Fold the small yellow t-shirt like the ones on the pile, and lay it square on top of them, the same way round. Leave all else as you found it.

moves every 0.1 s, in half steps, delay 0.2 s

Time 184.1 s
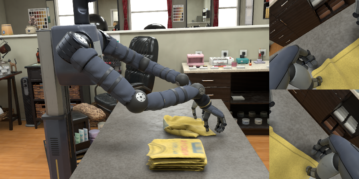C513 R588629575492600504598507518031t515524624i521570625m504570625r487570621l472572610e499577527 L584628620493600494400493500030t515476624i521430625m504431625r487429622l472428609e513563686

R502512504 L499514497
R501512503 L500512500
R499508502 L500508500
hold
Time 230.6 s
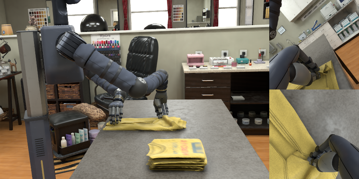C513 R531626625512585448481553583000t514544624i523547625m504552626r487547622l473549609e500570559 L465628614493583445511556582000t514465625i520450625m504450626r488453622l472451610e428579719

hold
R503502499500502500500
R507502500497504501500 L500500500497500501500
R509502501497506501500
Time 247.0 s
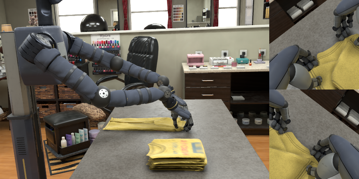C513 R554632593494598519600505508026t515526624i521566625m504567625r487567621l473568610e461576546 L555631626490598484406495533026t515475624i521433625m504434625r488435622l472433609e472560681

Ri500496500m500496501r500496500l500494499 Lt500496500i500505500m500504500r500506500l500505500
Rt499505500i500495500m500496500r500496500l500494499 Lt500495500i500505500m500505500r500506500l500505500
Rt499506500i500495500m500495500r500496500l500494500 Lt500495500i500505500m500505500r500506500l500505500
Rt500506500i500495500m500495500r500496500 Lt499495500i500505500m500505500r500506500l500505500
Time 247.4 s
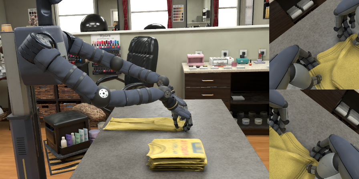C513 R554631593494598519600505508018t516529625i521562625m504562625r487562621l472561609e461575546 L555631626490598484406495533017t515471624i521439625m504439625r488443622l472440609e472560681

Rt500507499i500495500m500495500r500495500l500495500 Lt499494500i500505500m500505500r500506499l500505500
Rt500508499i500494500m500494500r500495500l500494500 Lt499494500i500505500m500505500r500505499l500505500
Rt500508499i500494499m500494499r500495500 Lt500493500i500506500m500506500l501505500
Rt499502499i500493499m500494499r500495500 Lt500491499i500506499m500506499
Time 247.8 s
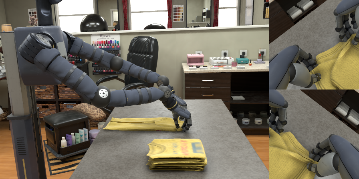C513 R554631593494598519600505508009t515533625i521556626m504557626r487557621l472554609e461575546 L555631626490598484406495533007t515467625i521445626m504445626r487450622l472446609e472560681

Ri500493499m500493499r500495500 Lt500494499
Rm500493499r501495500 Lt500488497i499506498
Rt500506499i499497499m500499499 Lt501483495i499508497m500505497
Rt500511498i499496499m501499499 Lt501482494i499508497
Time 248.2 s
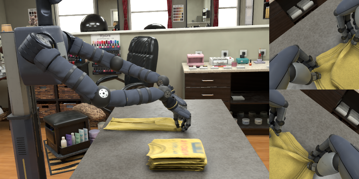C513 R554631593494598519600505508003t515533625i521551626m504552626r487550622l472549609e461575546 L555631626490598484406496533003t515466626i522448626m504448627r487453621l473451609e472560681

Rt501515496i499493497m501498498
Rt501515496
hold
Ri499494498m500497499
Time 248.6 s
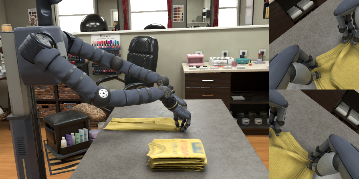C513 R554631593494598519600505508001t515534625i521550626m504551626r488547622l472549609e461575546 L555631626490598484406496533001t515464626i522448626m503448626r487453621l473451609e472560681

hold
hold
Ri500493497
hold
hold
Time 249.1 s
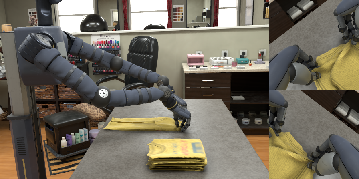C513 R554631593494598519600505508001t515534625i521550626m504550625r488547622l472549609e461575546 L555631626490598484406496533001t515464626i522448626m503448626r487453621l473451609e472560681

hold
Rt501520493i498489496m500495498 Lt501478492i498511496m501507497
R503498499499500497500t502525490i498486494m500494497 L503498499501500498500t502473489i498514494m501508496
R506492499499500494500t502525490 L507492500499500494500t502472489
R508488498498500492500i498486494 L510488499498500492500m501508496
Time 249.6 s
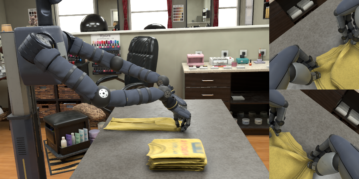C513 R554631593494598519600505508000t515535625i522551626m504550625r488547622l472549609e461575546 L555631626490598484406496533001t515464626i522448626m503448626r487453621l473451609e472560681

R510484499498500492500 L510484499498500492500
R513480499499500490500 L511482498499500490500
R516478498499500490500 L513482499499500490500e506488506
R516482498500500493500 L514484497500500493500e506488502
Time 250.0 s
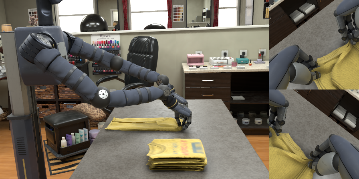C513 R555629593498598518600500508000t515536625i522551626m504550625r488547622l472549609e460576545 L557629626494598483406500533000t515463626i522448626m503448626r487453621l473451609e472559682

R517484499499500494500 L516484498499500494500
R517486497499500494500 L515486495498500496500
R515486495 L516488498498500496500
R515488495499500497500 L514490497501500496500
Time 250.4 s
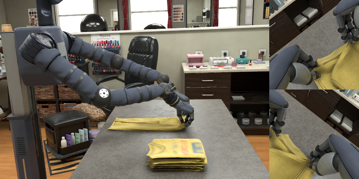C513 R559625593504598517600494508000t515536625i522551626m504550625r488547622l472549609e461575545 L560625625500598483406506533000t515463626i522448626m503448626r487453621l473451609e473558683

R513490499499500497500 L513492499
R506496499499500497500
L503498499
hold
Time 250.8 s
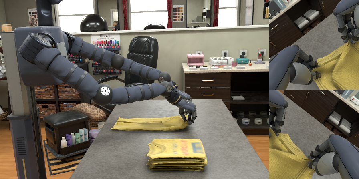C513 R562623592507598517599492508000t515536625i522551626m504550625r488547622l472549609e463573546 L564623625502598482406508533000t515463626i522448626m503448626r487453621l473451609e473557681

R500500500
hold
hold
hold
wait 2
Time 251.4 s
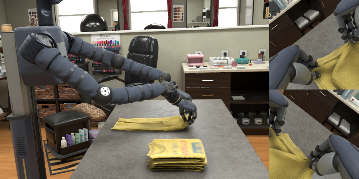C513 R563623592507598516599491508000t515536625i522551626m504550625r488547622l472549609e463573546 L564623625502598482406508533000t515463626i522448626m503448626r487453621l473451609e474557681

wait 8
R497488501e502496489 L497488501
R494476501 L493476503
R492468502 L491470503
R489470502 L487470501
R488470504 L486470500
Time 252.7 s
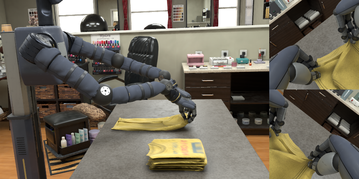C513 R562620592507598516599491508000t515536625i522551626m504550625r488547622l472549609e463573544 L563620625502598482406508533000t515463626i522448626m503448626r487453621l473451609e473556683

R485472505 L484470502
R481472504 L483472501498500499500
R479474503 L480472501
R473476504501500498500 L475474502
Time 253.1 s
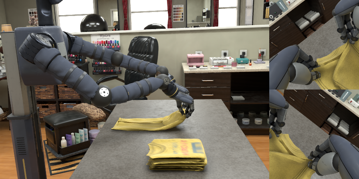C513 R559613593507598516599491508000t515536625i522551626m504550625r488547622l472549609e462574542 L560614625503598482406509533000t515463626i522448626m503448626r487453621l473451609e473553688

R470476506499500497500 L471474505499500497500
R463476505 L468476505
R459478504499500497500 L463476505
R457480503 L461478505499500497500
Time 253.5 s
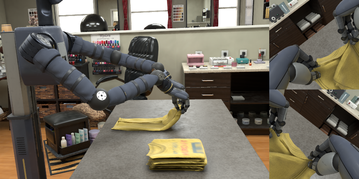C513 R553608594509598516599490508000t515537625i522551626m504550625r488547622l472549609e460576539 L555608626505598482406511533000t515463626i522448626m503448626r487453621l473451609e470552695

R457484503499500497500 L458480506e480490537
R458486506499500497500 L458486506499502497500
R455490506499500497500 L458488506501502496500
R452490507501500496500 L456492505499500494500
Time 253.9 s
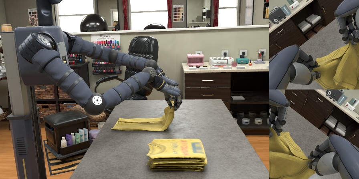C513 R544604595511598516599487508000t515537625i522551626m504550625r488547622l472549609e455580535 L547603627507598482406513533000t515463626i522448626m503448626r487453621l473451609e466551702

R452490507499500494500 L457490503499500494500
R452492507499500494500 L455494504499500494500
R452494507499500494500e477516485 L455494506499500494500
R451496509499498494500e477514485 L455496506499500494500
